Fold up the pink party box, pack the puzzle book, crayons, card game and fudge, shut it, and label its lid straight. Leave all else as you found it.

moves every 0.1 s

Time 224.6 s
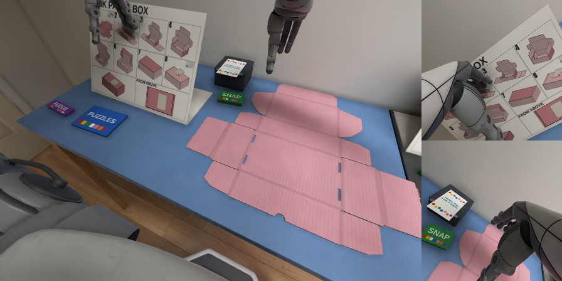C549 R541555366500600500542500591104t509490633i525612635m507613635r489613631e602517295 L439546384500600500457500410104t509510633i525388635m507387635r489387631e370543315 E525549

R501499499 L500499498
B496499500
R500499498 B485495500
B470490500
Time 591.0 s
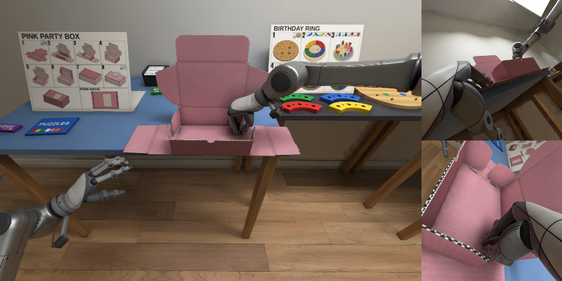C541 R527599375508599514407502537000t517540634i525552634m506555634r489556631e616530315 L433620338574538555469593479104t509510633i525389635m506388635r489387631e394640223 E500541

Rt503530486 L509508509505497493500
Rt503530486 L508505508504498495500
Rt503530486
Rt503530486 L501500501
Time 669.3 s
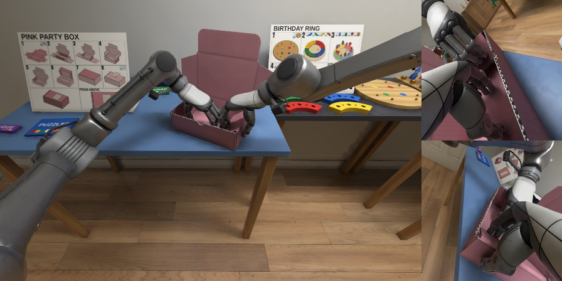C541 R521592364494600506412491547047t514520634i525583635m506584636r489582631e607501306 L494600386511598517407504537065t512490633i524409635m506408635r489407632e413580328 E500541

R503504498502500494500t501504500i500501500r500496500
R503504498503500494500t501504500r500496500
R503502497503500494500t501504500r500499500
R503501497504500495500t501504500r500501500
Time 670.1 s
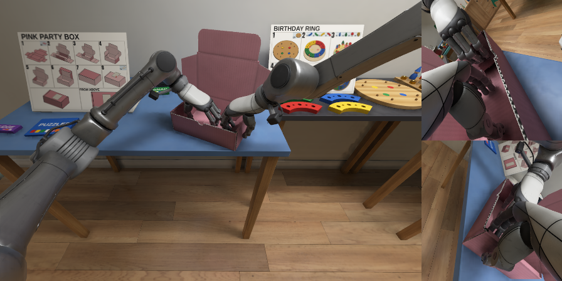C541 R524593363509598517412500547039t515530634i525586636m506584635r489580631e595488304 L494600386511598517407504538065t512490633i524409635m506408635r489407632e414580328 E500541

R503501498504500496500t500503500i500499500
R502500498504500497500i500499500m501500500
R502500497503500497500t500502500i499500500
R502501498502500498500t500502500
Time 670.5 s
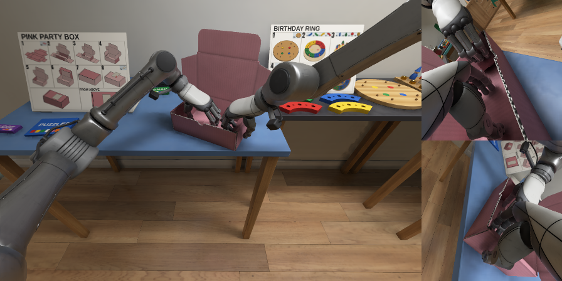C541 R525593363514596523412502547037t516533634i525588636m507585635r489580631e590484302 L494600386511598517407504537065t512490633i524409635m506408635r489407632e414580328 E500541

Rt500502500
Rt500502500i500499500
Rt500502500i500499500
Rt500502500i500499500
Rt500502500i500499500m499500500
Rt500502500i500499500
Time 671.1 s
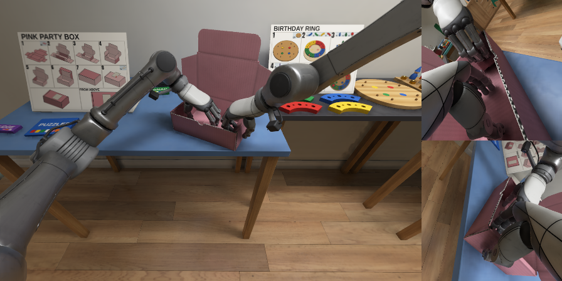C541 R525593363514596523412502547034t516537634i525588636m507586635r489580631e590484302 L494600386511598517407504537065t512490633i524409635m506408635r489407632e414580328 E500541

Rt500502500i500499500
Rt500502500i500499500
Rt500502500
Rt500502500
Rt500502500
Rt500502500
Rt500502500
Rt500500499m500499500r500501500
Rt500508497i500494500m500497500
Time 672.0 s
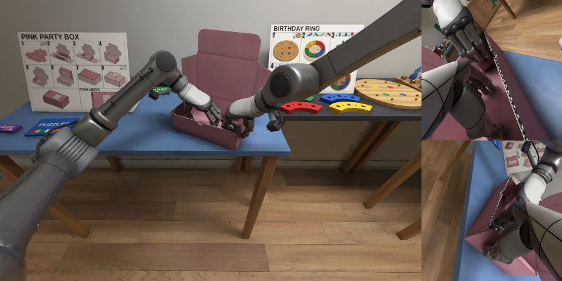C541 R525593363514596523412502547030t517540634i525588636m506586635r489581631e590484302 L494600386511598517407504537065t512490633i524409635m506408635r489407632e414580328 E500541

Rt501515494i499490499m500494499r500499500
Rt501517493i499488498r500498500
Rt501516494m500495499r500497500
Rt501515494i500493499m500496499
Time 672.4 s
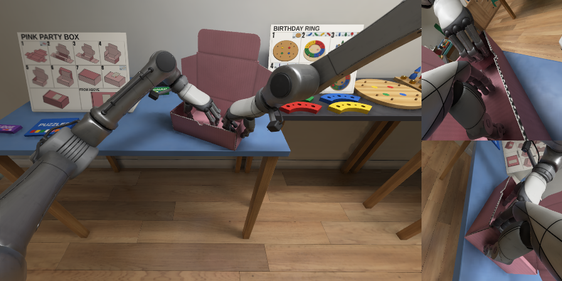C541 R525593363515596523412502547020t518545632i524581635m506581635r489579631e590484302 L494600386511598517407504537066t512491633i524409635m506408635r489407632e413581328 E500541

Rt500515495
Rt500514495
Rt500515495r500499500
Rt500515494i500495500m500498500r500498500 L500505500t500499501
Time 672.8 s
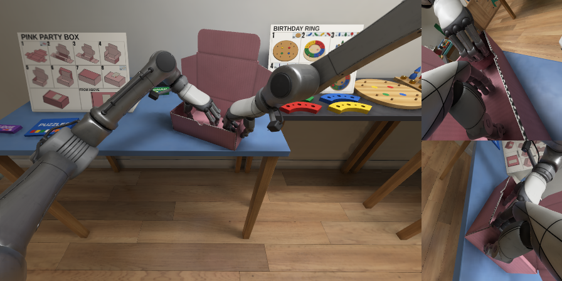C541 R526593363515596523412502547018t518546633i525580635m506579634r489578631e590484302 L494600386511598517407504537066t512491633i524409635m506408635r489407632e413581329 E500541

Rt500515494m500497500r500498500 L500499499t500500501i501498501m500499500
Rt500515494i499494499 L500491499t500501500i500497500m500498500r500499500
Rt500514494i499493498m500496499r500498500 L500484499t500501500i500497500m500497500r500498500
Rt499513495i499492499 L501480499m500498500
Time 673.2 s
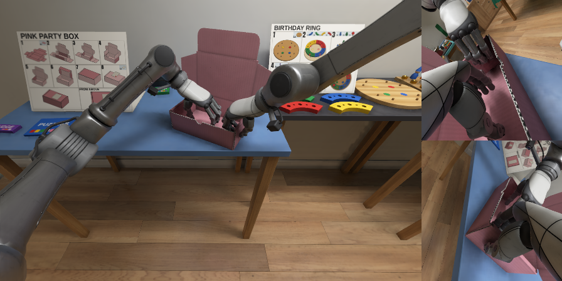C541 R525593362514596523412502547016t518548632i524581635m506579635r489577631e590484301 L494595385511598516407505537070t512492634i525406635m507406635r489405632e414579328 E500541

Rt499513495 L504478499499500499500i500499500
Rt499513495i500492499 L507478500497499498500
Rt499513495 L510480500495498496500
Rt499513495r500498499 L512482500494497495500
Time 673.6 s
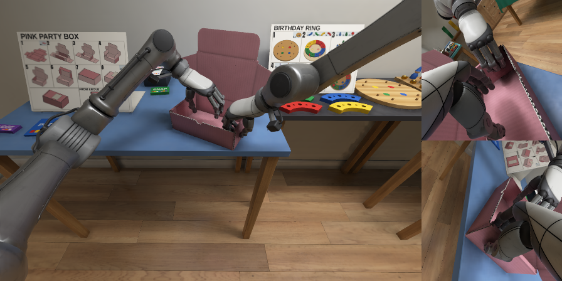C541 R525593362514596523412502547016t518548633i525580635m506579635r489577631e590484302 L498587385515598511407511535071t512492634i525406635m507406635r489405632e417574331 E500541

Rt499513495m500495499 L514482500494497494500
Rt499513495r500497499 L514481500495497494500
Rt498513495 L513483499495498495500
Rt498514495 L511485499495498496500
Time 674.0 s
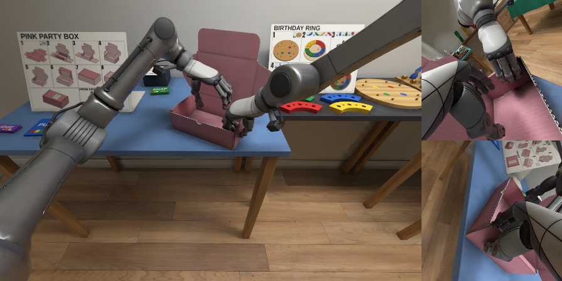C541 R525593362514596523412502547016t518547633i525580635m506579635r489576631e590484302 L504579385522597503407521530071t512492634i525406635m507406635r489405632e421571332 E500541

Rt498514495 L510485500495498496500
Rt498514494i499492498 L508488500496498496500
Rt498514494i499491499m500495499 L504493499
Rt498514494
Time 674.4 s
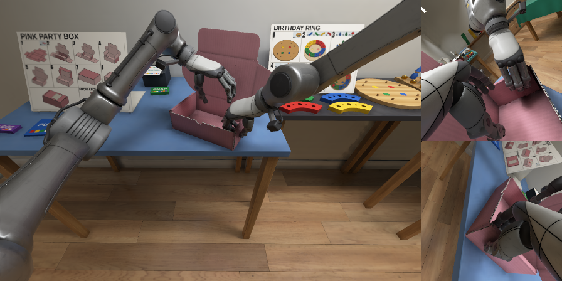C541 R525593362514596523412502547016t518548633i525580635m506579635r489576631e590484302 L507575385526596499407526527071t512492634i525406635m507406635r489405632e424569333 E500541

Rt498514494 L500499499
Rt497514494i500491498
Rt497514494 Lt500499500i500499500
Rt497514494 Lt502485502i501488498m500493501r500498500
Rt497514494 Lt508453498i502473493m500477502r499485499
Rt497514494 Lt513428485i503453480m499454493r497469495
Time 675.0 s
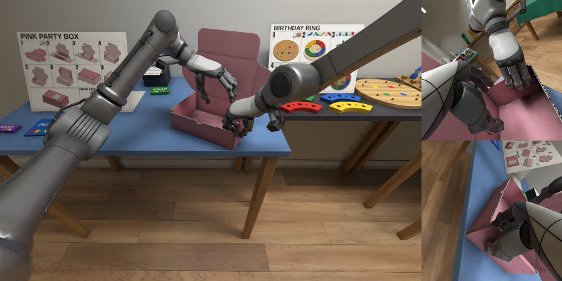C541 R525593362514596523412502547015t518548633i525580635m506579635r489576631e590484302 L507575386526596499407526527064t514475636i526392633m507396637r489400632e424569333 E500541

Rt497514494 Lt515424468i503456475m498441475r494452482
Rt497514494 Lt512447468i502474482m498462480r494462481
Rt496514494m500494498 Lt506474479i501490491m499483488r496479486
Rt496514494 Lt501496496i500495495m500494495r498490491
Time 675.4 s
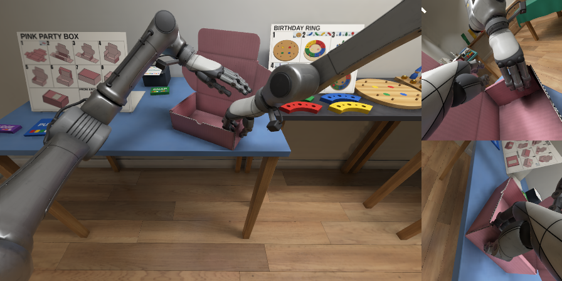C541 R525593362514596523412502547015t518547633i525580635m506579635r489576631e590484302 L507575386526596499407526527037t530398604i529350610m505341616r482351613e424569333 E500541

Rt496514494 Lt499505504i495512511m500510508r499498498
Rt496514495m500495499 Lt497518501i490546528m499557521r501533518
Rt496514495 Lt495535491i491582528m500601497r505587510
Rt496514495 Lt494546482i496582512m502594460r508601467
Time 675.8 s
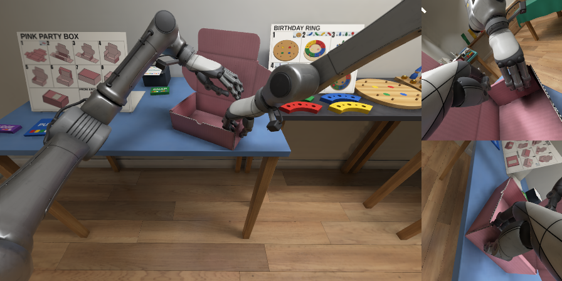C541 R525593362514596523412502547015t518547634i525580635m506578635r489576631e590484302 L507575386526596499407526527000t527414603i519394636m503402635r483391630e424569333 E500541

Rt496514494 Li499550500m503551446r506567447
Rt496514494 Lt498517487i501526496m502513467r503520456
Rt495514494 Lt500504497i501509498
Rt495513494 Lt500502499i500505498m500500497r500500494
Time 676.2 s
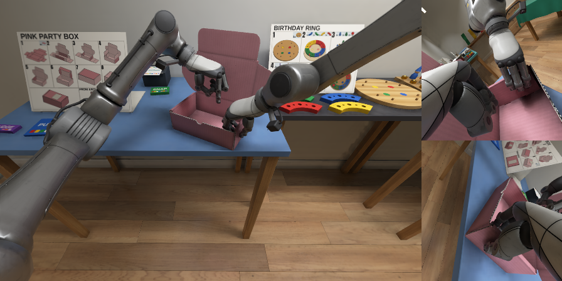C541 R525593362515596523412502547015t518548633i525580635m506579635r489576631e590484302 L507575386526596499407526527000t523450588i519446635m507453581r489457574e424569333 E500541

Rt496519492i499489498m500493498r500497499 Lt500502499i500502499
R500499499501500501500t497523489i499486497m500491497r500496499 Li500502499r500500499
R501499499502500503500t497524489 Li500500501
R501499499502500503500t497523489i499486497
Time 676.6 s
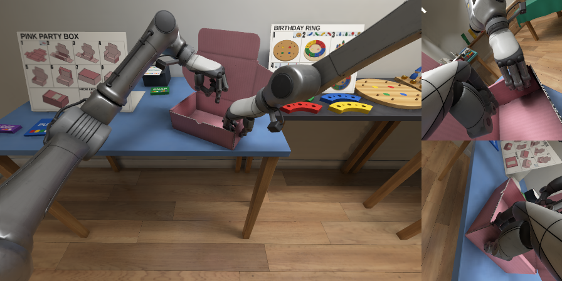C541 R525593362513596524412500547013t518549633i525579635m506577634r489576631e592484301 L507575386526596499407526527000t523452587i519449634m506453580r489457572e424569333 E500541

R501500498502500503500t496522489
R500500498502500503500t496521490i499486497r500496499
R500499499501500503500t496520490m500492497
R500499500501500503500t495520491
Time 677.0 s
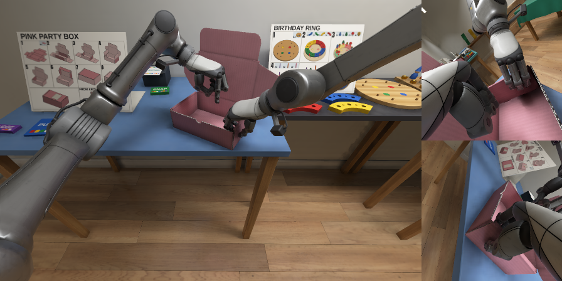C541 R525593362508596527412495547009t519551632i525577635m506576634r489575630e595486301 L507575386526596499407526527000t522452587i519449634m506453580r489457572e424569333 E500541

R500499499502500503500t495520491
Rt495519491m500493498r500496499
Rt494518491m500492498
Rt494516492
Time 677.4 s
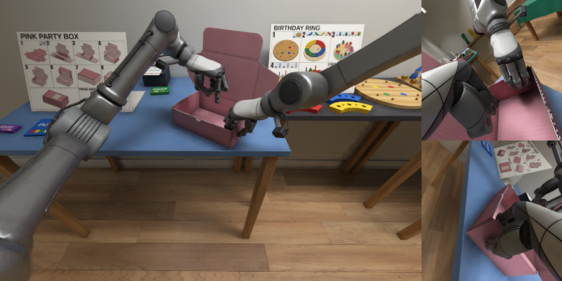C541 R525593362506596528412492546005t519554632i525575635m507574634r489573630e597488301 L507575386526596499407526527000t522452587i519449634m506453580r489457572e424569333 E500541

Rt493509496i499493498m500496499
Rt493509497r500498500
Rt493509496
Rt494511496m500496499
Rt494511495m500495499r500497500
Rt494511495
Rt494511495r500497499
Rt493513494i499491498m500494498r500496499
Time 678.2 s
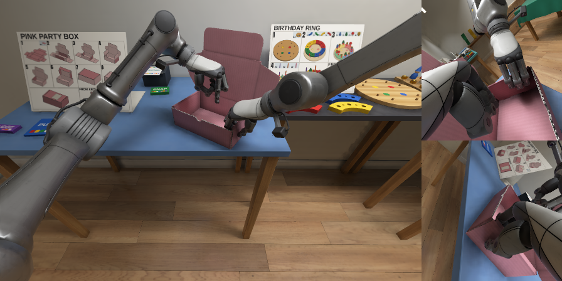C541 R525593362506596528412492546005t519553632i525575634m507574634r489572631e597488301 L507575386526596499407526527000t522452587i519449634m506453580r489457572e424569333 E500541

Rt493516492i499490497m499493497
Rt494519491i499488497r500496499
R501499498t494519490r500496499
Rt493514493i500491498m500495498
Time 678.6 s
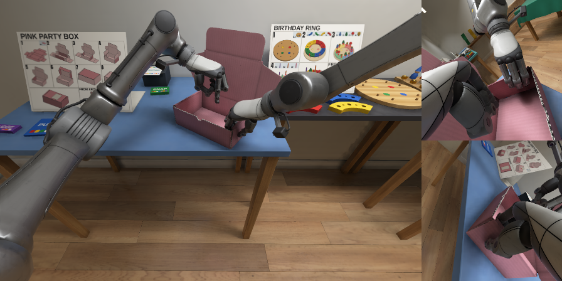C541 R526593362506596528412492547004t519554632i525574634m506573634r489571631e597488301 L507575386526596499407526527000t522452587i519449634m506453580r489457572e424569333 E500541

Rt493511496i500494499m500496499r500497499
Rt493511495i500493499
R499499499t494511495
Rt494512494m500495498 L504499498499500499500
Rt494512495 L511499496498501498500
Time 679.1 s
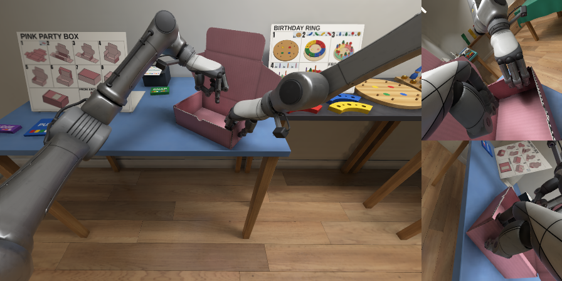C541 R525593362506596528412492547004t519553632i525574635m506573634r489571630e597488301 L507575385527596498407526527000t522452587i519449634m506453580r489457572e425570333 E500541

Rt494513495 L515498495498502498500
Rt494513495 L517497495498502497500
Rt494513494 L519497494497502497500
Rt494513494 L520498493497502496500
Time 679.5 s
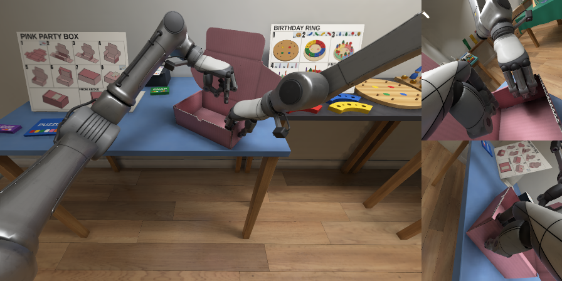C541 R525593362506596528412492547004t519553633i525574635m507573634r489571630e597488301 L515574383530595494409531529000t522452587i519449634m506453580r489457572e430570334 E500541

Rt494513494i499492498 L520499493497502496500
Rt493513494 L520500493497501496500
Rt493513494 L519501492498501497500
Rt493513494 L517503491
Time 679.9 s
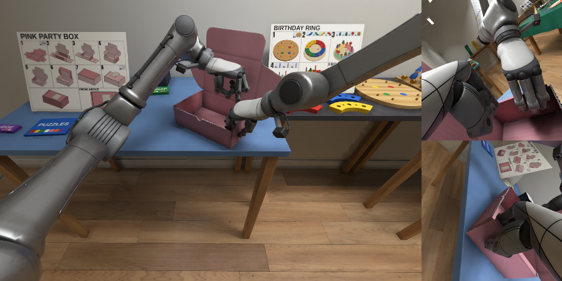C541 R525593362506596528412492547004t519553633i525574635m507573634r489571630e597488301 L524575380535593489412537529000t522452587i519449634m506453580r489457572e436571334 E500541

Rt493513494 L514505490
Rt493513494m500495498 L511506490
Rt493513494 L507503493500500499500
Rt493513494
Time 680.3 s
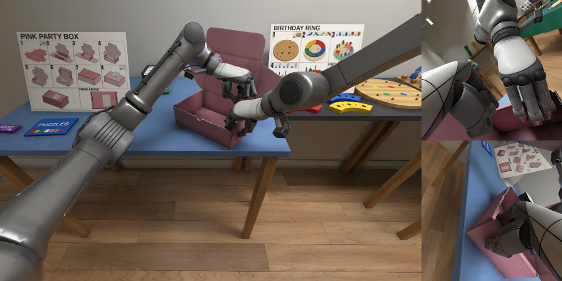C541 R525593362506596528412492547004t519553633i525574635m507573634r489571630e597488301 L529577377536593489412537529000t522452587i519449634m506453580r489457572e438574334 E500541

Rt493513494 L500499498
Rt493513494
Rt493513494
Rt493513494 L500500499
Rt493513494 L502502499
Rt493513494 L503504498
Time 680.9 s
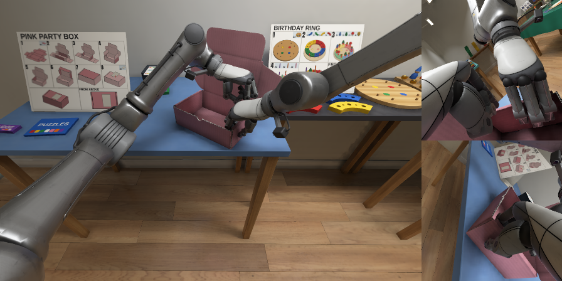C541 R525593362506596528412492547004t519553633i525574635m507573634r489571630e597488301 L530578377536593488412538529000t522452587i519449634m506453580r489457572e438575334 E500541

Rt493513494 L502504498
Rt493513494r501497499 L500503498
Rt493513494 L499503498
Rt493513494 L499503498
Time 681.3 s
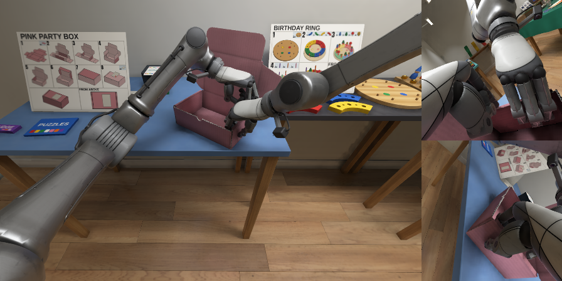C541 R525593362506596528412492547004t519553633i525574635m507573634r490571630e597488301 L531580377536593488412538529000t522452587i519449634m506453580r489457572e438576333 E500541

Rt493513494 L499502499
Rt493513494 L499501499
Rt493513494 L499502498
Rt493513494 L499502498
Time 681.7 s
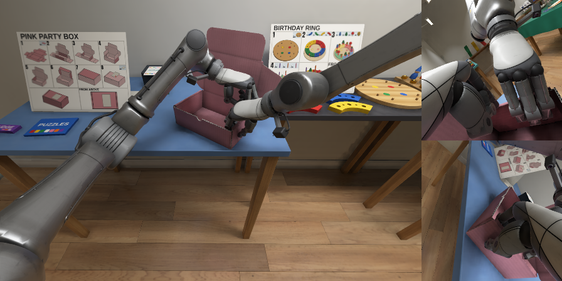C541 R525593362506596528412492547004t519553633i525574635m507573634r490571630e597488301 L531581376536593488412538529000t522452587i519449634m506453580r489457572e438577333 E500541

Rt493513494 L500502499
Rt493513494 L500503500
Rt493513494 L499504500
Rt493513494 L499505499i499498501
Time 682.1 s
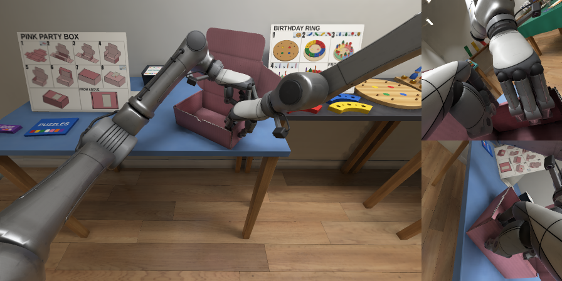C541 R525593362506596528412492547004t519553633i525574635m507573634r490571630e597488302 L531581377536593488412538529000t522452587i519449634m506453580r489457572e438577333 E500541

Rt493513494 L500505499
Rt493515493i500491498m500494498 L500506499
Rt493513494i500492498m500495498 Li499500500
Rt493513494 L501507500i500501500
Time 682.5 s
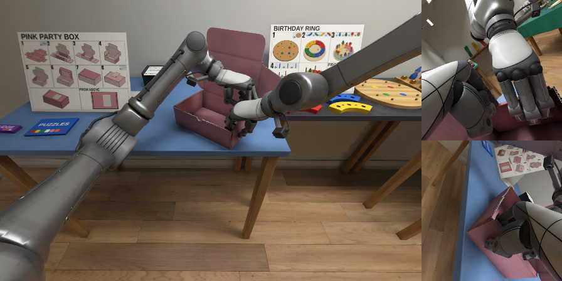C541 R526593362506596528412492547004t519553633i526574635m507573634r490571630e597488302 L531581377536592489412538529000t522452587i518448635m506453580r489457572e438577333 E500541

Rt493513494 L501508500
Rt493513494 L501509500i500499500
Rt493513494 L501510500
Rt493513494 L501511499i499500500
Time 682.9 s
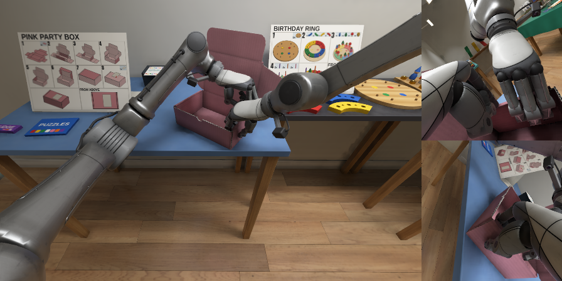C541 R526593363506596528412492547005t519553633i526574635m507573634r490571630e597488302 L531581377537592489413538530000t522452587i519448634m506453580r489457572e438578334 E500541

Rt493515494m500494498 Li499497501
Rt493518492i499490498 L500511500i499498501
Rt493518492 Li499500500
Rt493514493i499493498m500495498 Li500501500
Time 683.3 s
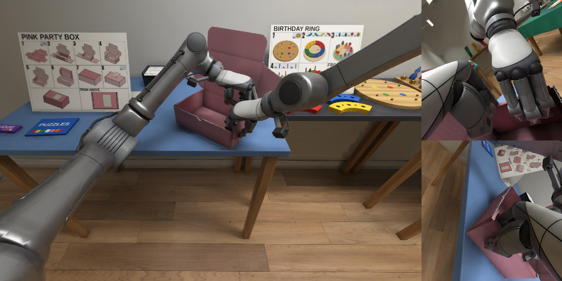C541 R526593363506596528412492547004t519552633i526574635m507572634r490571630e597488302 L531581377537592489413538530000t522452587i518447635m506453580r489457572e438578334 E500541

Rt493518491i499491497m499494497 L500506501i500501500
Rt493514494i499493498m499495498 L499493502
Rt493515493i499492498 L497480503
Rt493517492i499490497m500494498 L494470501
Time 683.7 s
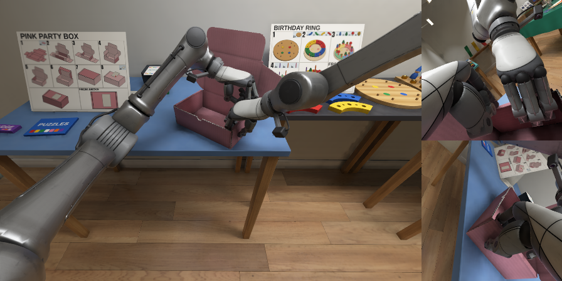C541 R525593362506596528412492547004t519553633i525574635m506572634r490571630e597488301 L530578377536593488412538529000t522452587i519449634m506453580r489457572e439575334 E500541

Rt493514494i499492498m500495498 L489468498500498501500
Rt493514494 L482472496500494502500e482486501
Rt493514494 L475477495500491502500
Rt493514494 L471480494500490502500
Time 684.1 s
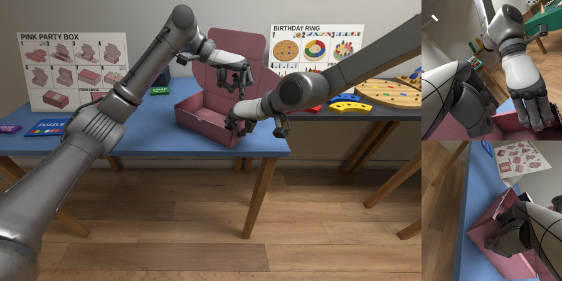C541 R525593362506596528412492547004t519553633i525574635m507572634r490571630e597488301 L523566377534593491409535522000t522452587i519449634m506453580r489457572e431569334 E500541

R499499499t493514494 L469483493500489502500
Rt493514494 L467484493500489503500
Rt493514494 L465485493500488503500
Rt493514494 L465487492500488503500
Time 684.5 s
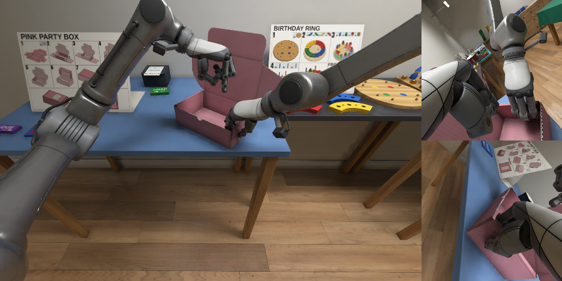C541 R525593362506596528412492547004t519553633i525574635m507572634r490571630e597488301 L509560375532595498405532506000t522452587i519449634m506453580r489457572e417569332 E500541

Rt493514494i500492498 L465491492499487503500
Rt493514494 L465494492499487503500
R500499499500499500500t493514493 L464497491499487502500
R502499500500497500500t493514493 L463498490499486502500
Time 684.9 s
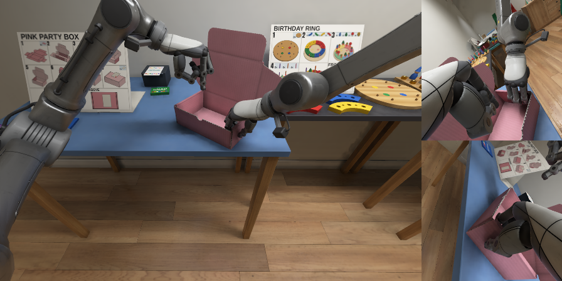C541 R525593362506596528412492546004t519553633i526574635m507572634r490571630e598488301 L494557372528596503405528486000t522452587i519449634m506453580r489457572e402569326 E500541

R504499501500495500500t493514494 L461500491499485503500
R506499503500494500500t493514494 L461501492499485503500
R506500504500494500500t493514494 L461501492499485503500
R506500504500493500500t493514494 L460501492499485503500
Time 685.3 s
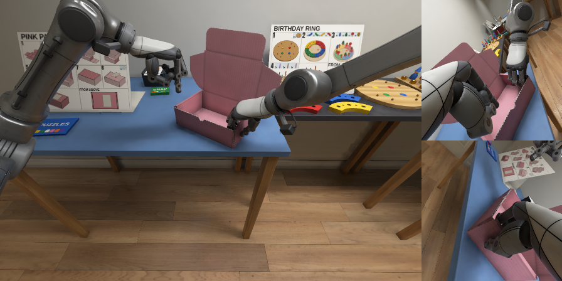C541 R527593364504596528408492539004t519553633i526574635m507572634r490570630e606495302 L476557369523597508410524464000t522452587i519449634m506453580r489457572e386569317 E500541

R507500505500491501500t493514494 L459500492499485503500
R508500506501490501500t493514494 L460499492499485503500
R509499507501490500500t493516492i499490497m500494498 L460500494498484503500
R509498508500489500500t492519491i499488497m500493498 L456502497498484503500
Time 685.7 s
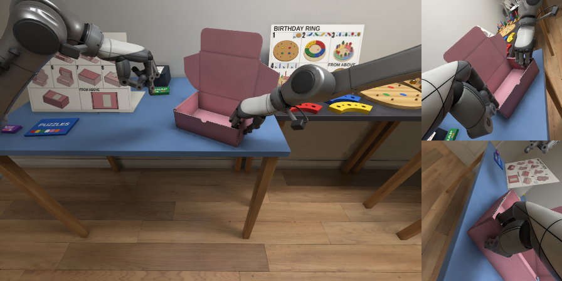C541 R531593367500596529404492525004t519553633i526575635m507572634r490570630e617507302 L458558366517598512420521443000t522452587i519449634m506453580r489457572e373567306 E500541

R508499508500489501500t493514494i499491498m500495499 L452504500497485503500
R508500509500489501500t493516493i499490498m500494498 L451504502497485503500
R507500509500489500500t492519491i499488497 L452504503497485502500
R506499509500489500500t492521489i498486496m500493497r499497499 L454504503498485502500
